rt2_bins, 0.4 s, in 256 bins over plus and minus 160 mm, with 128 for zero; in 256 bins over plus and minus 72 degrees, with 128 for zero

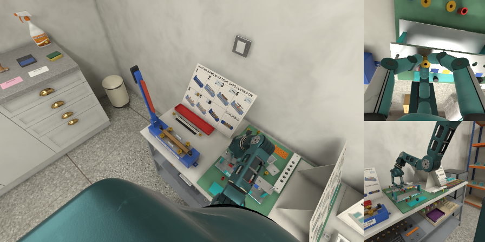R 502 104 123, -2 -5 -100, -34 -94 5, 12, tips 0 -12 152, 13 8 152, -13 8 152. Base. Head 45 53. Camera 82 53 884, 42 42 -80, 71 -70 0

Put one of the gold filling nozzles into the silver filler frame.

0 128 128 125 128 128 128 254 128 128 128 128 128 128 128 128 128 128 128 128 128 128
